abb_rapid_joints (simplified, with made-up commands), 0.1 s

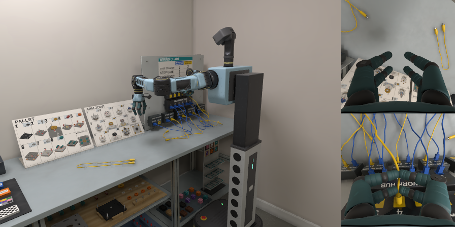R joints 75 31 -67 81 69 -97 -42, 573 -164 257, 13 -1 -99, 7 100 0, 0, tips 19 -5 109, 19 7 109, -19 8 109, -19 -7 109. L joints 70 83 -68 98 87 -92 -50, 436 454 251, 1 0 -100, -42 91 0, 24, tips 18 20 131, 19 -20 131, -19 -20 131, -19 20 131. Torso joints 832. Base. Camera -795 1304 626, 71 -66 -25, -68 -73 -2
T_ROB_R: MoveAbsJ [75.2,31.5,-67.2,80.9,69.1,-97.0,-41.9], v10, fine, tool0;
T_ROB_R: g_MoveTo 0.0;
T_ROB_R: Set_thumb [18.6,-4.9,108.6];
T_ROB_R: Set_index [18.6,6.9,109.0];
T_ROB_R: Set_middle [-18.6,8.2,109.2];
T_ROB_R: Set_ring [-18.6,-7.5,109.1];
T_ROB_L: MoveAbsJ [70.2,82.6,-68.1,98.3,87.5,-92.1,-49.7], v10, fine, tool0;
T_ROB_L: g_MoveTo 23.9;
T_ROB_L: Set_thumb [18.4,20.2,131.1];
T_ROB_L: Set_index [18.6,-19.9,131.0];
T_ROB_L: Set_middle [-18.6,-20.1,131.0];
T_ROB_L: Set_ring [-18.6,20.2,131.3];
Set_torso [832.2];
Set_base [0.0,0.0,0.0];

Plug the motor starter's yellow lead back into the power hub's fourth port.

T_ROB_R: MoveAbsJ [75.5,30.8,-67.3,79.5,69.1,-97.0,-42.5], v60, fine, tool0;
T_ROB_R: Set_thumb [18.6,-8.4,107.2];
T_ROB_R: Set_index [18.6,6.9,105.5];
T_ROB_R: Set_middle [-18.6,7.2,105.7];
T_ROB_R: Set_ring [-18.6,-7.5,105.6];
T_ROB_L: MoveAbsJ [70.2,82.4,-68.1,98.1,87.4,-92.1,-49.7], v10, fine, tool0;
T_ROB_L: g_MoveTo 24.7;
T_ROB_L: Set_thumb [18.8,20.4,130.6];
T_ROB_L: Set_index [18.6,-21.1,130.7];
T_ROB_L: Set_middle [-18.6,-20.5,130.5];
T_ROB_L: Set_ring [-18.6,20.7,130.9];
Set_base [-0.1,0.0,0.0];
